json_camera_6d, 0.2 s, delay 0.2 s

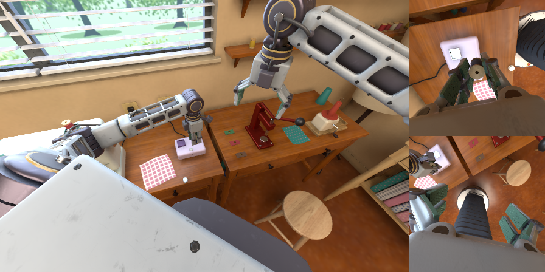R 162 -87 479, 0 65 76, 88 37 -31, 112. L -47 13 793, 0 65 76, 41 70 -59, 27. Camera 764, 0 -64 -76
{"right": {"position": [0.162, -0.087, 0.479], "rotation": [0.481, -0.669, 0.566, 0.877, 0.367, -0.312], "gripper": 0.112}, "left": {"position": [-0.047, 0.013, 0.793], "rotation": [0.913, -0.312, 0.262, 0.408, 0.696, -0.592], "gripper": 0.027}}

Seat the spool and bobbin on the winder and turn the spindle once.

{"right": {"position": [0.162, -0.087, 0.479], "rotation": [0.481, -0.670, 0.565, 0.876, 0.367, -0.311], "gripper": 0.112}, "left": {"position": [-0.102, -0.002, 0.817], "rotation": [0.947, -0.243, 0.209, 0.320, 0.725, -0.610], "gripper": 0.019}}
